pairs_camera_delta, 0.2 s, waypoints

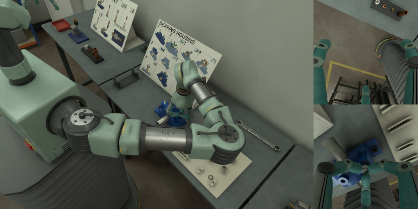R 102 48 904, 0 66 75, -34 70 -63, 14, tips 0 -16 132, 13 7 131, -12 7 131. L -585 -485 1057, 0 67 74, 100 -3 3, 142, tips 0 82 147, 71 -41 147, -71 -41 147. Base. Camera 792, 0 -67 -75

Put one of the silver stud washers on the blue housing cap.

R: position x=-1 y=+3 z=+4 rotation rx=-0.4 ry=+0.0 rz=+0.3 grip=-14 thumb thumb_x=+0 thumb_y=+2 thumb_z=-1 index index_x=-4 index_y=-2 index_z=-2 middle middle_x=+3 middle_y=-1 middle_z=-2 | L: position x=+0 y=+0 z=-1 | base forward=+0 left=+0 turn_left=+0.0
